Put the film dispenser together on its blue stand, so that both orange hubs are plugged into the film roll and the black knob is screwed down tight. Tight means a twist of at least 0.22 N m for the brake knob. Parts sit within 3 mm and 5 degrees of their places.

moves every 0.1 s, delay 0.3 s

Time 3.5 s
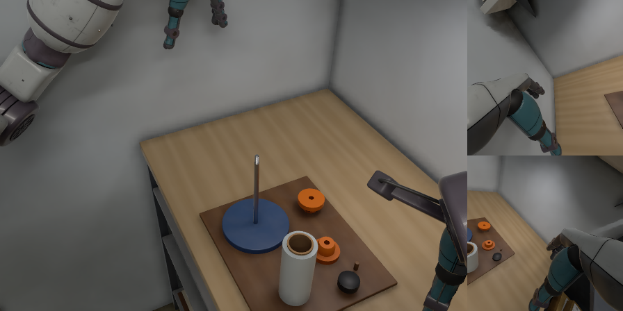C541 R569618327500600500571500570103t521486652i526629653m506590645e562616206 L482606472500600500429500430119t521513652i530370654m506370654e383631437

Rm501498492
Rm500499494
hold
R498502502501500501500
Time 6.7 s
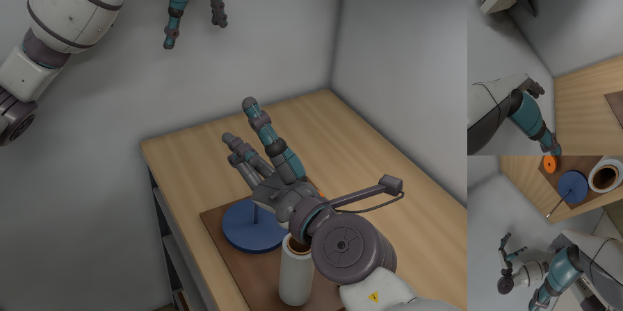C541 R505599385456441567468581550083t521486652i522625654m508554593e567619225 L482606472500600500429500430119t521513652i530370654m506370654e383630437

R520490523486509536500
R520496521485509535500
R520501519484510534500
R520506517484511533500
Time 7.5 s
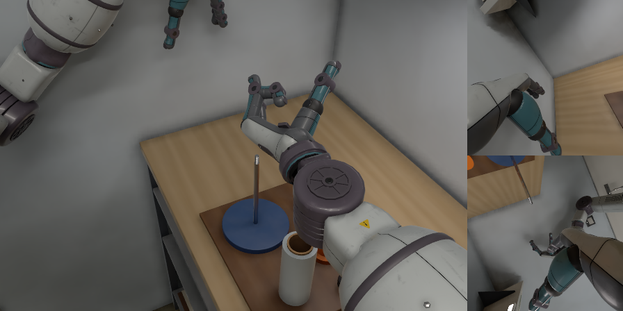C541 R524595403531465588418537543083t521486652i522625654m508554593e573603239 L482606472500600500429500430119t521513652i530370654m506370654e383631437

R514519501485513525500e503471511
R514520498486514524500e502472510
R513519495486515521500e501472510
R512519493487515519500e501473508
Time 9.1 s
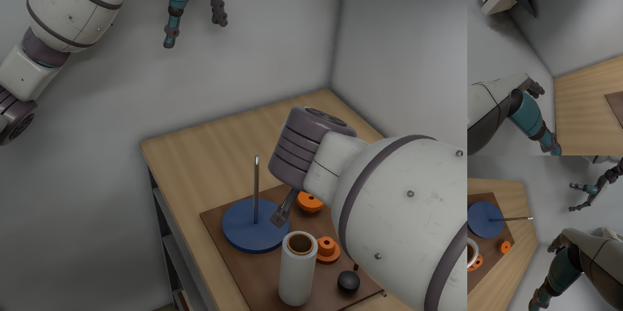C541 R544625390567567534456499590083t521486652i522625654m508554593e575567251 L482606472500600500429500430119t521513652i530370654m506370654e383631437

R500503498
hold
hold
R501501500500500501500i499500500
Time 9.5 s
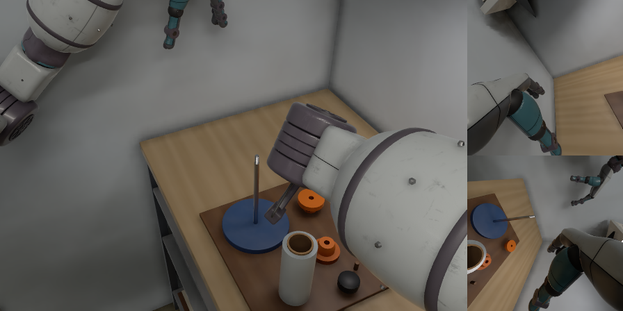C541 R545626389566570528460500592083t521486652i522625654m508554593e574565251 L482606472500600500429500430119t521513652i530370654m506370654e383630437

R501507501499501505500t500503501i499496500
R502515501497503511500t500507501i500493500
R503526502495504519500t500510501i500490500
R504535502493505525500t500511501i500490500e502509498
R506539502492505528500t500510500i500490500e502510498
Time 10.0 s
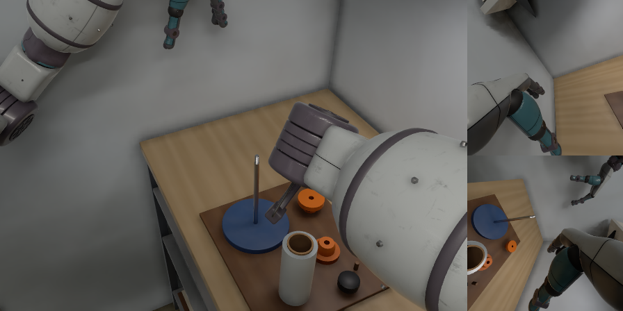C541 R545628389563573527461499592080t522487652i521622655m508554593e574566251 L482606472500600500429500430119t521513652i530370654m506370654e383630437

R507538502492505529500t500511500i500489500e502513499
R507535502493506530500t500511500i500489500e501514502
R506536501492506530500t500511500i500495500
R507532501493506529500t500511500i500495500
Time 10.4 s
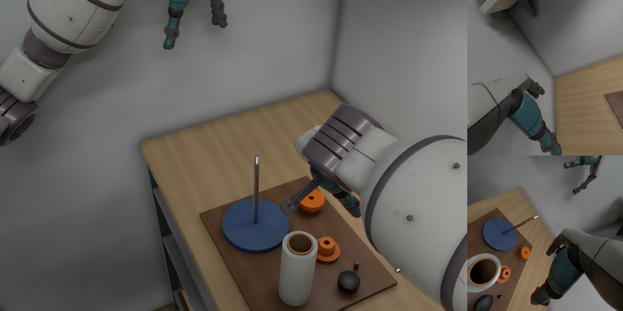C541 R546643389534593515469496595060t522501653i521609655m508554593e575571252 L482606472500600500429500430119t521513652i530370654m506370654e383631437

R506533500493505529500t500506500i501492500m500500499
R506532500492505529500t500498500i500499500m500501500
R505530501492506529500t500499500i499500500
R504523502493506527500t500501500i499500500
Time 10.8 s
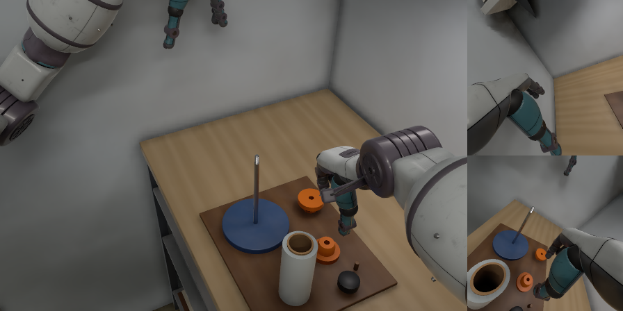C541 R546656389499600504478495597045t522513653i521602655m508554593e575577253 L482606472500600500429500430119t521513652i530370654m506370654e383630437

R503516501495505523500t500504500i500501500
R502513501497503513500e498518505
R500514500499501505500i500501500
R499509500
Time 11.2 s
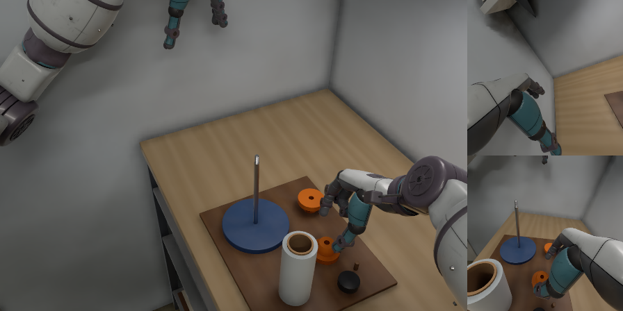C541 R547668389455589495488499599042t522514653i521598655m508555593e575597256 L482606472500600500429500430119t521513652i530370654m506370654e383631437

hold
hold
hold
R501509501t499501500i500498500
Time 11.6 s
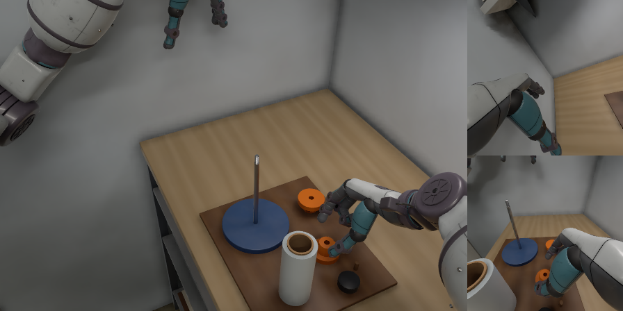C541 R546673389448585495490500599040t522517653i521599655m508555593e574600257 L482606472500600500429500430119t521513652i530370654m506370654e383631437

R501518501t499505500i500495500
R500522500
R500518499t500504500i500495500
R500510499t501500500i500499500
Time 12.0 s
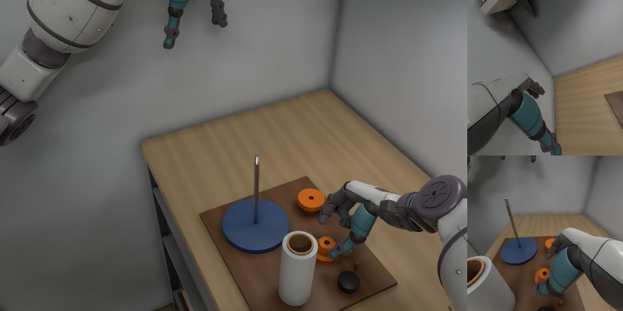C541 R547675389448585495490500599039t521517653i521599655m508555593e574601257 L481606472500600500429500430119t521513652i530370654m506370654e383631437

Rt501506499i501493499m500499498
Rt500501500i500498500m500499500
Rt500502500i500498500
Rt500507499i501494499m500500498
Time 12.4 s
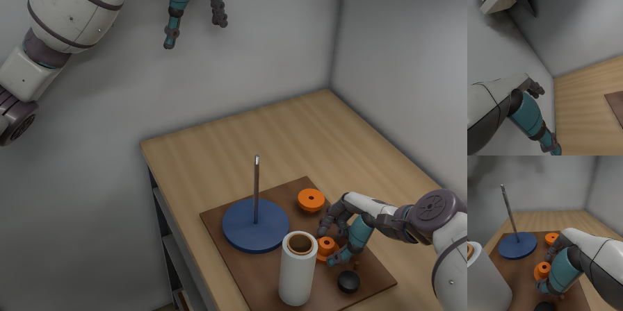C541 R547681389448585495490499599032t522522653i522593654m508555593e573605258 L482606472500600500429500430119t521513652i530370654m506370654e383631437

Rt500502500i500497500m500501500
Rt500504500i501496500
Rt500503501i500498501
Rm500500501
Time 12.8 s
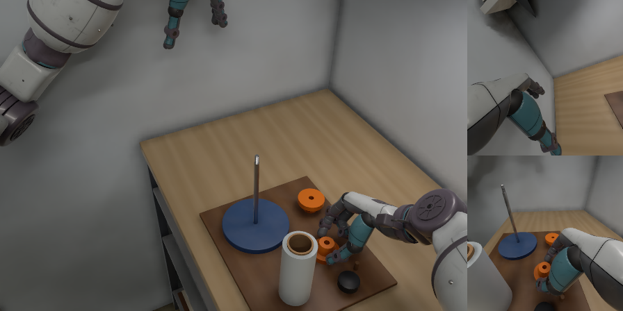C541 R547681389448585495490500599024t522527653i522589654m508554591e573605258 L482606472500600500429500430119t521513652i530370654m506370654e383631437

Rt500504500i500496500
Rt499505500i500495500
Rt499505500i500495500
Rt500503499i500497499
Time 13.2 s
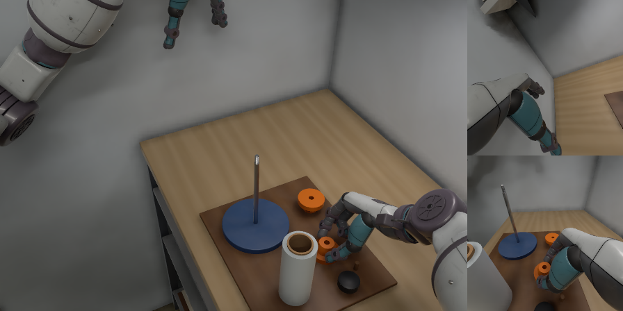C541 R547681389448585495490500599020t522530654i523586655m508554592e573605258 L482606472500600500429500430119t521513652i530370654m506370654e383631437

Rt501508498i501493498m500500497
Rt501513496i502488496m500499496
Rt501514497i502487497
Rt501514497i502487497m500500496
Rm500500496
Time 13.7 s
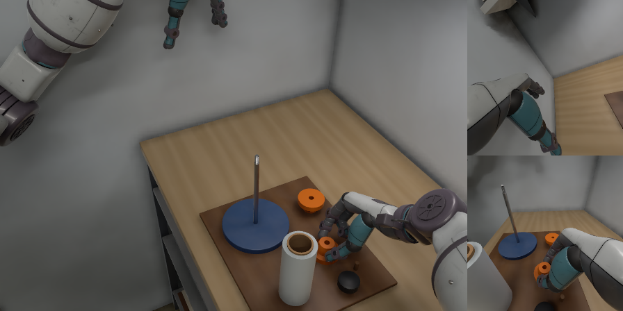C541 R547681389448585495490500599017t522532653i523584655m509554591e573605258 L482606472500600500429500430119t521513652i530370654m506370654e383631437

Rm500500496
Rm500500496
hold
Rm500500496
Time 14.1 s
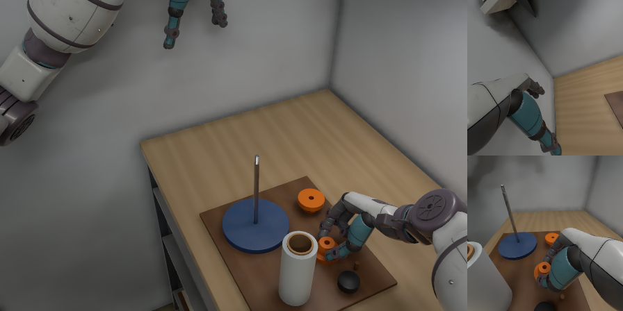C541 R547681389448585495490500599015t522533653i523583654m509554585e573605258 L482606472500600500429500430119t521513652i530370654m506370654e383631437

R500499501
R500489501m500501497e501491501
R500476501e503483499
R500459500e504477496
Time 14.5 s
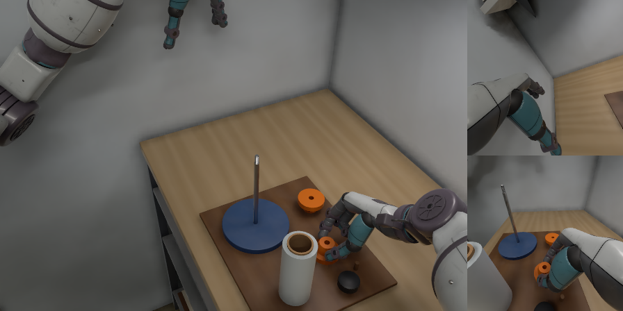C541 R547681389448585495490500599015t522533653i523583654m509554582e573605258 L482606472500600500429500430119t521513652i530370654m506370654e383631437

R499449499e504475494
R498441501e503472494
R495442502m500501499e502472497
R488444506e502473502
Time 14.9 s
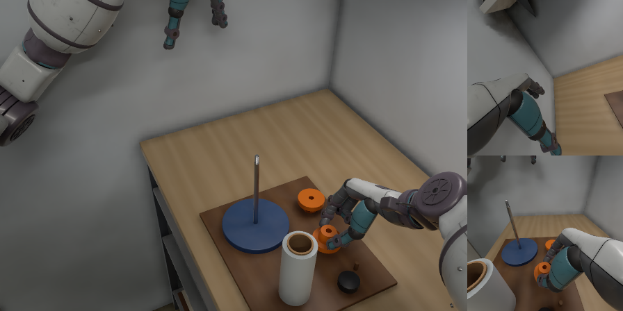C541 R547666389448585495490499599016t522533653i523583654m509555580e575596256 L482606473500600500429500430119t521513652i530370654m506370654e383631437

R481448510e501474507
R471456515e500476513
R464459520
R457470521
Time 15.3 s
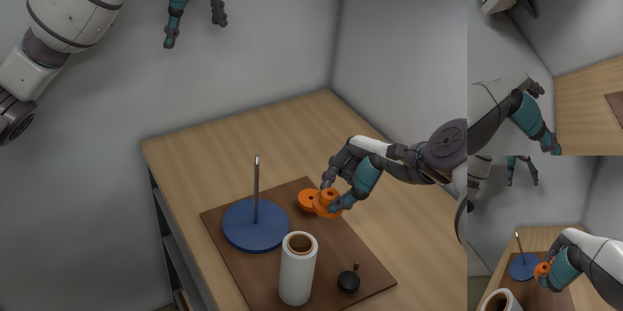C541 R542643391448585495490500599016t522533653i523583654m509556579e575585256 L482607472500600500429500430119t521513652i530370654m506370654e383631437

R454476523e496481528
R455482523e495481529
R459486521
R472497515500500500500
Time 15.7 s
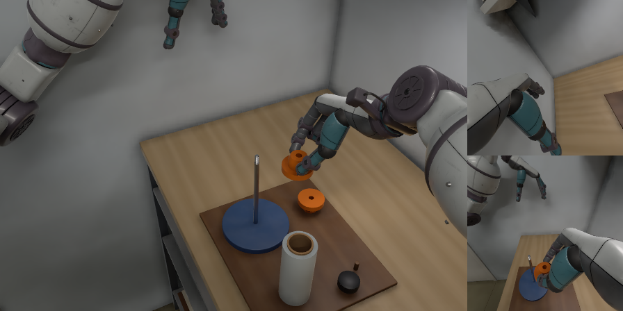C541 R525629400448585495490500599016t522533653i523583654m509556579e575576265 L482606472500600500429500430119t521513652i530370654m506370654e383631437

R485506508
R495510502
R499506500
R501502500
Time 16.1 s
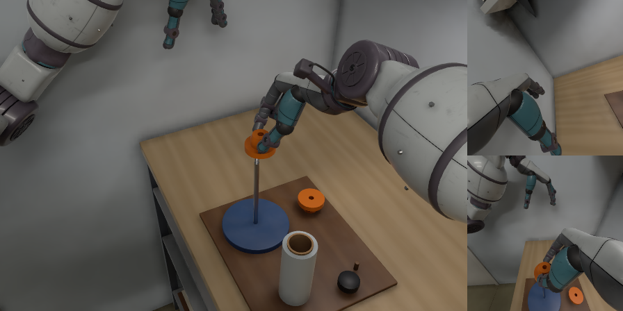C541 R513626407448585494489500599016t522533653i523583654m509556579e573572273 L481606473500600500429500430119t521513652i530370654m506370654e383631437

R500500500
hold
hold
hold
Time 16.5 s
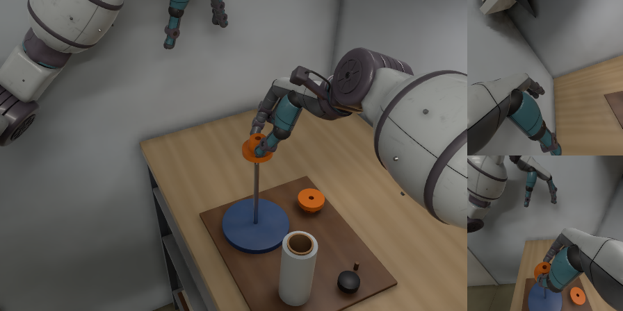C541 R513629407448585495489500599016t522533653i523583654m509556579e573574274 L482606472500600500429500430119t521513652i530370654m506370654e383631437

R500501499
R499502499
R499504499t502514497
R499505500
R500505500
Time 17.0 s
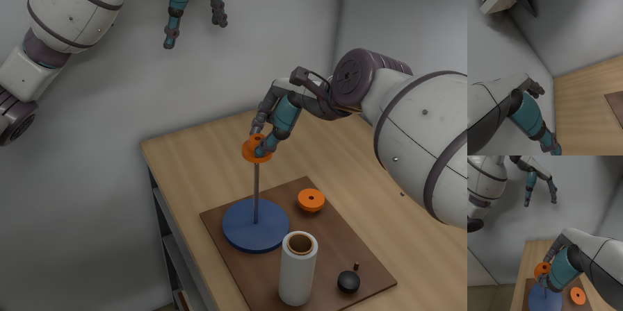C541 R512629407448585495490500599016t522533653i523583654m509556579e573574274 L482606472500600500429500430119t521513652i530370654m506370654e383631437

R500505500
R500505500
R500506500e500498499
R500506500e500498499
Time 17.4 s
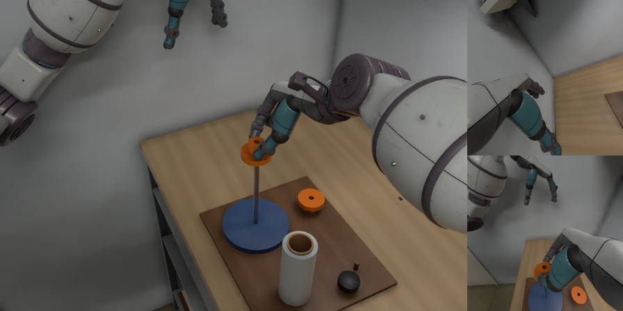C541 R512631407448585495489500599016t522533653i523584654m509556579e573575274 L482606472500600500429500430119t521513652i530370654m506370654e383631437

R500505500e500502500
R500506499e500504501
R500505500
R500505500
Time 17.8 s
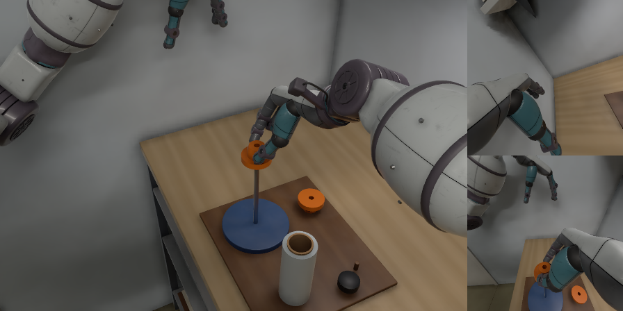C541 R512633407448585495489500599016t522533653i523584654m509556579e573575274 L482606472500600500429500430119t521513652i530370654m506370654e383631437

R500505500
hold
hold
hold
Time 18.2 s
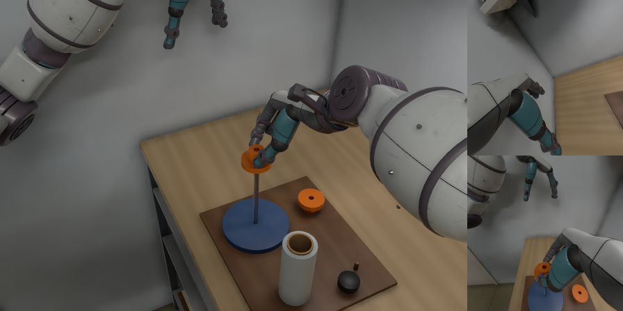C541 R512636407448585495489500599016t522533653i523584654m509556579e573577275 L482606472500600500429500430119t521513652i530370654m506370654e383631437

R500510500
R500522500
R500536500e500517503
R500543500e499520505
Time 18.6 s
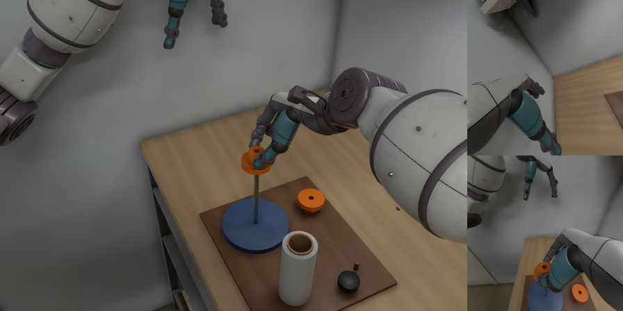C541 R512636407448585495489500599016t522533653i523584654m509556579e573577275 L482606472500600500429500430119t521513652i530370654m506370654e383631437

R500548500e499524504
R500548500e498525504
R500548499e498524503
R500543500
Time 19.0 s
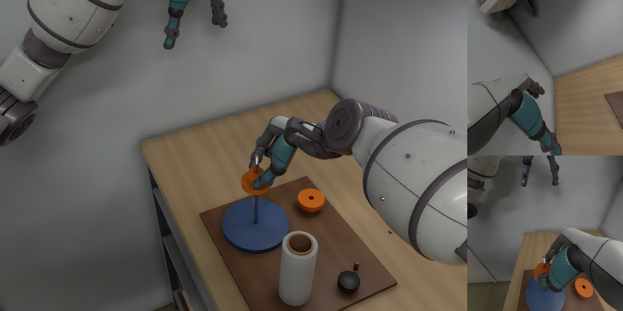C541 R512654407448585494489500599016t522533653i523584654m509556579e573586276 L482606472500600500429500430119t521513652i530370654m506370654e383631437

R500537500
R500526501
R500517500
R500511499
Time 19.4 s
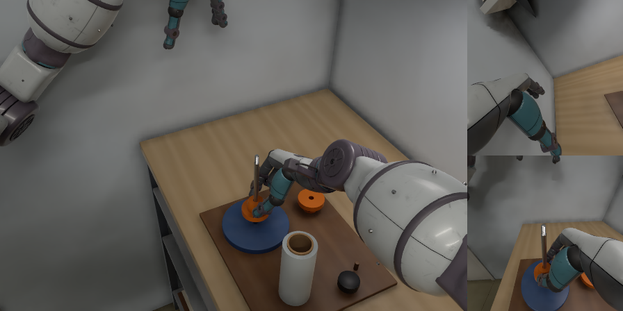C541 R512672407448585494489500599016t522533653i523584654m509556579e572596278 L482606472500600500429500430119t521513652i530370654m506370654e383631437

R500506499
hold
hold
R500500500500499500500t500510498i501490498
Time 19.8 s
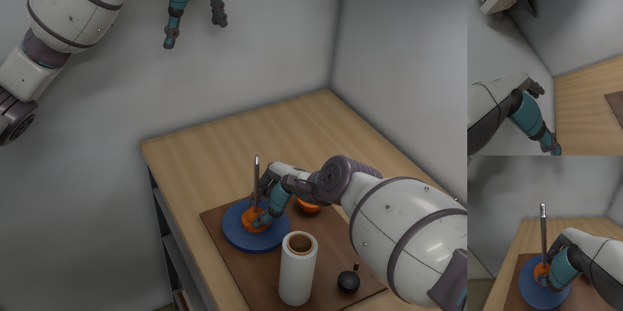C541 R512678407448585494489500599016t522533653i523584654m509556579e571600278 L482606472500600500429500430119t521513652i530370654m506370654e383631437

R500500501500498500500t500503499i500497499
R500500501500497500500t500499500i500501500
R500500500500497500500
R500500500500497500500i500501500
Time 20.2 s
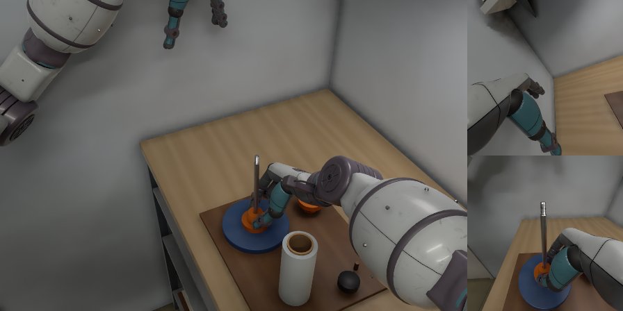C541 R512678407448585494488500599017t522533653i523584654m509556579e571601279 L482606472500600500429500430119t521513652i530370654m506370654e383631437

R501499501500497500500t500499500e499499503
R505491502t500497500i500503500
R511480502t500491500i499507500m500499504
R517466497500500498500t500490500i499509500m500500507
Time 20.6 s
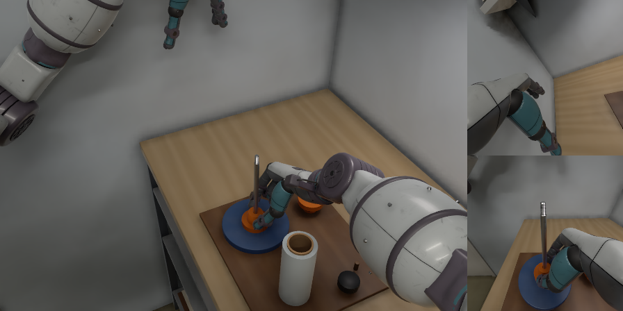C541 R512678407448585492484500599019t522532653i523586654m509556579e571602279 L482606472500600500429500430119t521513652i530370654m506370654e383631437

R520455490501499496500t499493500i499506500m500500507e508468483
R516449480502498491500m500500508e509457476
R509452470502498487500m500499506e508454469
R505454464503498485500m500499506e506453464
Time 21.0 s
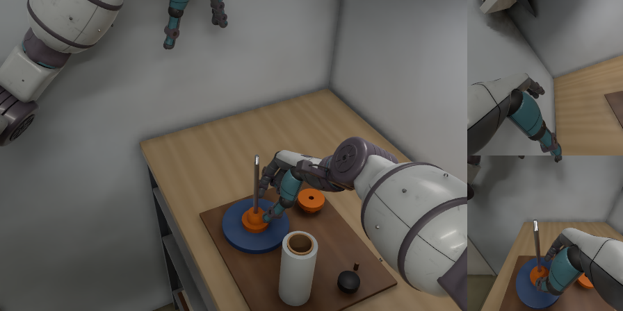C541 R519665406451587492483499599032t522522653i522594654m509556585e573594276 L482606473500600500429500430119t521513652i530370654m506370654e383631437

R504458459503497484500e504456459
R505466454503497483500e501462456
R506476450503497482500e499470452
R507489450503497482500e498478451
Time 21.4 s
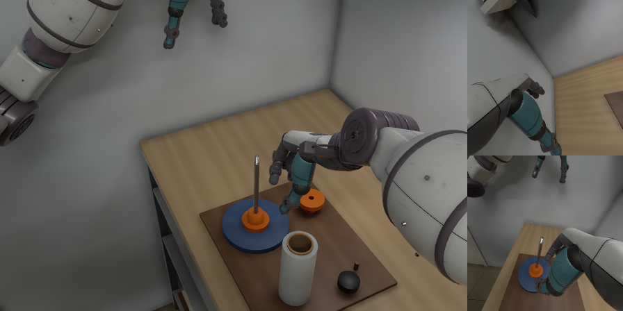C541 R523646391470595495480499598033t521521653i522594654m509554592e575575261 L481606472500600500429500430119t521513652i530370654m506370654e383631437

R506500453503497483500e496488458
R504508467502497489500
R503510482500498495500
R502511493
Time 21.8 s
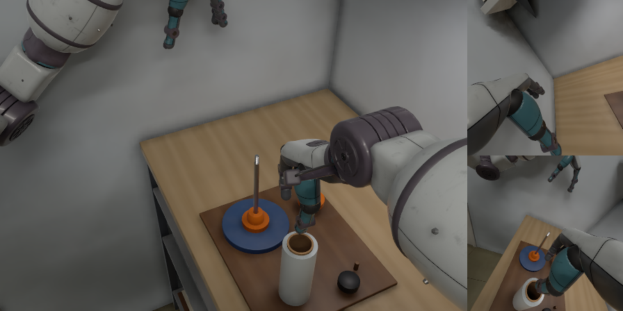C541 R526640373493600499477499597033t521521653i522594654m509554592e574566245 L482606472500600500429500430119t521513652i530370654m506370654e383631437

hold
hold
hold
hold
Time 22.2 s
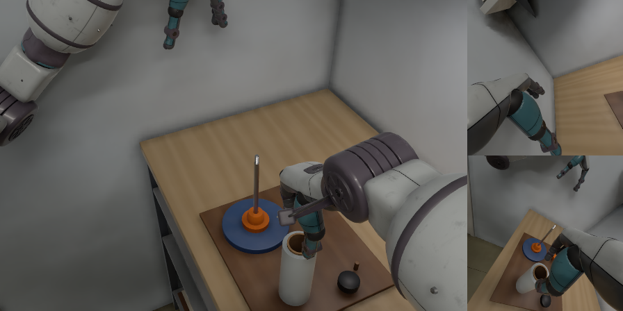C541 R527643366500600500474500597033t521521653i522594654m509554592e574567236 L482606473500600500429500430119t521513652i530370654m506370654e382630437

hold
Rt500499500i500502500m500500501
Rt500492501i501510502m499501514
Rt500479501i502518502m498512538
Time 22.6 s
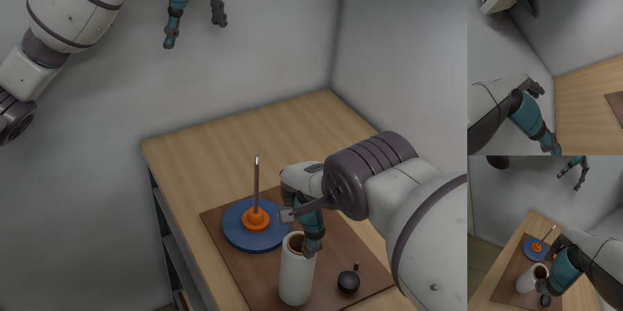C541 R527643366500600500474500597033t521521653i522594654m509554592e574566236 L482606472500600500429500430119t521513652i530370654m506370654e382630437

Rt500470499i503529499m497547556
Ri505521498m498572546
Rt500483497i507516497m499563523
Rm500530503
Ri503504499m500512499
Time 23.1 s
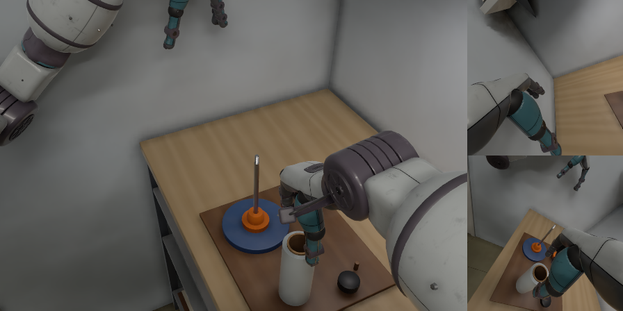C541 R527643366500600500474500597067t521503655i523613656m507566631e574566236 L482606472500600500429500430119t521513652i530370654m506370654e383630437

hold
hold
hold
hold
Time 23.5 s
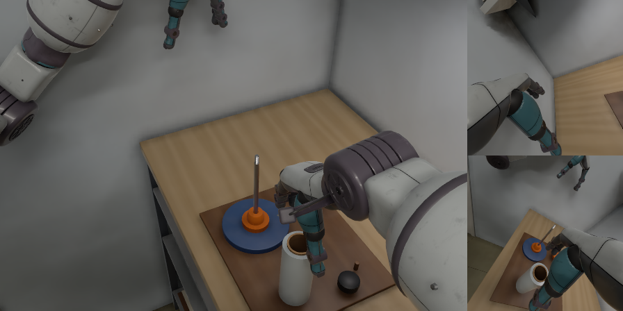C541 R527643366500600500474500597119t521486652i530629654m506626654e574566236 L482606472500600500429500430119t521513652i530370654m506370654e383630437

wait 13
R500501500t500503501i500499500m500499500
R500508500t500509501i500492501m500495500
R500517500t500512501i500489501m500492500
R501523500t500513501i500488501m500490501
R501525500t500511500i500489500m500489500e501507505
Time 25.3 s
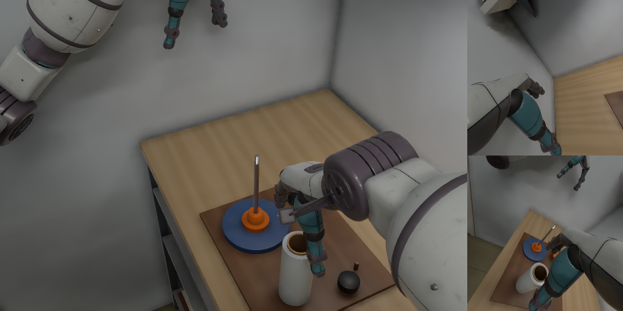C541 R527644366500600500474500597118t521489653i530627654m505629654e574567237 L482606472500600500429500430119t521513652i530370654m506370654e383630437

R500522500t500507500i500489500m500489500e501507505
R499516501t500505500i500495500m500489500e501506504
R499509500t500505500i500496500m500495500
R500502500m500495500
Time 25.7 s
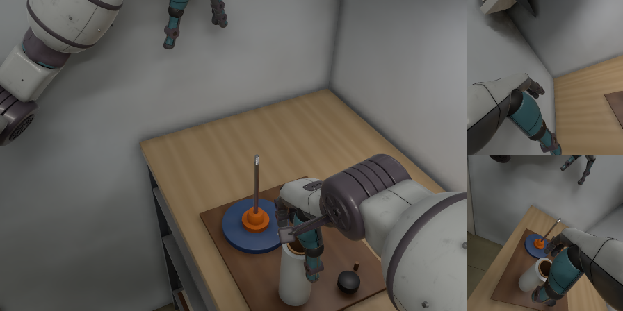C541 R527654366500600500474500597089t521504653i530611655m506616654e574571238 L482606472500600500429500430119t521513652i530370654m506370654e383631437

Rt500504500i500497500m501500500
Rt500501500i500499500m500499500
Rt500502500i500498500m500499500
Rt500501500
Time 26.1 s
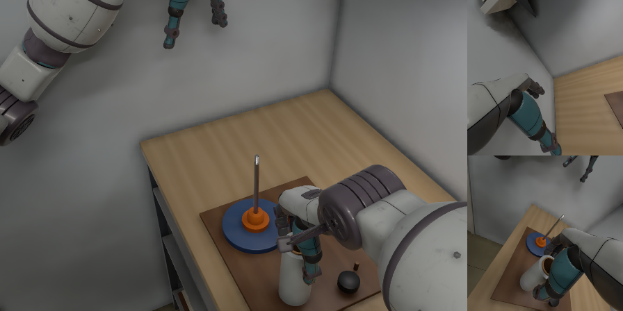C541 R527656366500600500474500597079t521509653i530607655m506609654e574572239 L482606472500600500429500430119t521513652i530370654m506370654e383631437

Rt500504500i500495500m500495500
Rt500505500i500495500m500495500
Ri500495500m500495500
Rt500504500i500495500m500495500
Rt500504500i500495500m500495500
Rt500504500i500495500m500495500
